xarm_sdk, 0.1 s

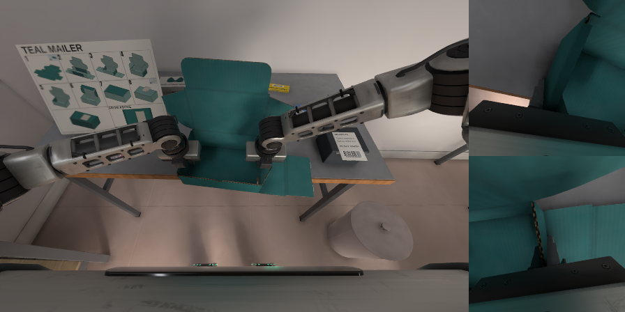R 418 -90 18, 21 -1 -98, -3 -100 0, 3. L 419 153 26, 23 -1 -97, 1 -100 1, 12. Base. Head 0 56. Camera 110 0 519, 56 0 -83, 0 -100 0
right.set_servo_cartesian([417.7, -90.4, 18.4, 179.9, -12.0, -1.5])
right.set_gripper_position(26)
left.set_servo_cartesian([419.0, 152.9, 25.5, 179.3, -13.5, 0.6])
left.set_gripper_position(95)
base.move(0.0, 0.0, 0.0)
head.move(-0.1, 56.1)

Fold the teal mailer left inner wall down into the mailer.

right.set_servo_cartesian([415.7, -87.3, 14.5, 180.1, -12.7, 0.8])
right.set_gripper_position(0)
left.set_servo_cartesian([425.9, 153.7, 24.5, 179.9, -13.9, 1.0])
left.set_gripper_position(79)
